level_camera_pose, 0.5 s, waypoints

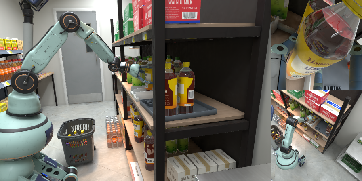R 98 176 1147, 95 32 7, 7 -1 -100, 89, tips 0 -49 154, 44 32 152, -44 32 152. Base. Camera 1204, -1 24 97, 100 4 0
R524544537595532507507499400089t500500500i500500500m500500500 B500500500

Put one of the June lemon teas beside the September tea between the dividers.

R535546539595531494494500400075t500529496i491482500m511484499
